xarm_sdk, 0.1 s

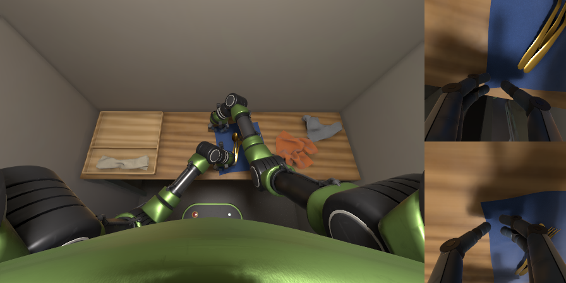R 558 -33 39, 0 0 -100, 12 -99 0, 14, tips 0 -16 144, 12 15 146, -12 16 146. L 348 -56 41, 0 0 -100, 12 -99 0, 18, tips 0 18 146, 12 -17 147, -12 -17 146. Base. Head 0 66. Camera 93 0 918, 41 0 -91, 0 -100 0
right.set_servo_cartesian([558.0, -33.2, 39.3, 179.8, 0.0, 6.9])
right.set_gripper_position(98)
right.move_thumb(0.0, -16.2, 144.4)
right.move_index(11.5, 14.9, 146.0)
right.move_middle(-11.5, 16.0, 145.8)
left.set_servo_cartesian([347.6, -55.6, 40.5, 179.9, -0.2, 6.6])
left.set_gripper_position(119)
left.move_thumb(0.0, 18.0, 145.6)
left.move_index(11.5, -16.7, 146.5)
left.move_middle(-11.5, -16.7, 146.3)
base.move(0.0, 0.0, 0.0)
head.move(0.0, 65.9)

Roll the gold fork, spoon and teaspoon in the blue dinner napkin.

right.set_servo_cartesian([558.1, -33.3, 38.8, 179.9, 0.0, 6.9])
right.set_gripper_position(123)
right.move_thumb(0.0, -17.7, 144.9)
right.move_index(11.5, 17.3, 146.6)
right.move_middle(-11.5, 17.5, 146.3)
left.set_servo_cartesian([347.8, -55.6, 40.1, 180.1, -0.1, 6.6])
left.move_thumb(0.0, 18.7, 145.1)
left.move_index(11.5, -16.6, 146.5)
left.move_middle(-11.5, -16.7, 146.4)
base.move(0.0, -0.1, 0.0)
head.move(0.1, 65.8)
